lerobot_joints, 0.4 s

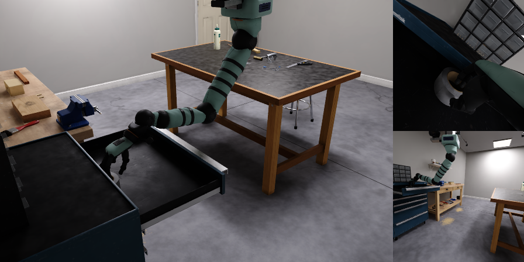R joints 14 33 76 0 -58 0, 699 -163 912, 24 -6 -97, 94 -24 25, 36, tips 15 23 124, 23 73 125, 5 74 125, -11 40 65, -27 37 59. Torso joints 263. Base. Camera 1393 746 1629, -72 -53 -45, -59 81 -2
{"j1.pos": 14.2, "j2.pos": 33.3, "j3.pos": 75.6, "j4.pos": 0.1, "j5.pos": -57.5, "j6.pos": -0.2, "grip.pos": 37, "thumb_x.pos": 15.4, "thumb_y.pos": 23.2, "thumb_z.pos": 123.8, "index_x.pos": 22.9, "index_y.pos": 73.5, "index_z.pos": 125.0, "middle_x.pos": 5.0, "middle_y.pos": 73.9, "middle_z.pos": 125.3, "ring_x.pos": -11.3, "ring_y.pos": 39.5, "ring_z.pos": 65.4, "little_x.pos": -27.0, "little_y.pos": 37.4, "little_z.pos": 58.5, "t1.pos": 263.2, "forward.pos": 0.0, "left.pos": 0.0, "turn_left.pos": 0.0}

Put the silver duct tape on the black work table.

{"j1.pos": 14.2, "j2.pos": 34.0, "j3.pos": 71.0, "j4.pos": 0.4, "j5.pos": -55.3, "j6.pos": -0.2, "grip.pos": 40, "thumb_x.pos": 14.5, "thumb_y.pos": 20.1, "thumb_z.pos": 124.4, "index_x.pos": 22.9, "index_y.pos": 73.2, "index_z.pos": 125.7, "middle_x.pos": 5.0, "middle_y.pos": 73.6, "middle_z.pos": 125.4, "ring_x.pos": -11.3, "ring_y.pos": 39.8, "ring_z.pos": 66.1, "little_x.pos": -27.0, "little_y.pos": 37.4, "little_z.pos": 59.5, "t1.pos": 263.3, "forward.pos": 0.0, "left.pos": -0.1, "turn_left.pos": 0.0}
